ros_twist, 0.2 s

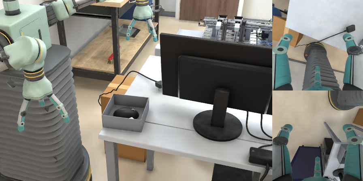R 399 -421 988, 0 1 -100, 42 91 1, 142, tips 0 -82 147, 71 41 147, -71 41 147. L 541 273 1013, 9 -6 -99, 81 -57 11, 142, tips 0 82 147, 71 -41 147, -71 -41 146. Camera 962 -1150 1622, -26 81 -53, 95 31 -1

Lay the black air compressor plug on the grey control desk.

right_twist: {linear: {x: -0.001, y: 0.002, z: 0.001}, angular: {x: 0.00, y: 0.00, z: 0.00}}
right_gripper: {position: 0.142}
right_thumb: {thumb_x: 0.000, thumb_y: 0.000, thumb_z: 0.000}
right_index: {index_x: 0.000, index_y: 0.000, index_z: 0.000}
right_middle: {middle_x: 0.000, middle_y: 0.000, middle_z: 0.000}
left_twist: {linear: {x: -0.074, y: 0.095, z: 0.050}, angular: {x: 0.02, y: 0.03, z: 0.14}}
left_gripper: {position: 0.142}
left_thumb: {thumb_x: 0.000, thumb_y: 0.000, thumb_z: 0.000}
left_index: {index_x: 0.000, index_y: 0.000, index_z: 0.000}
left_middle: {middle_x: 0.000, middle_y: 0.000, middle_z: 0.000}
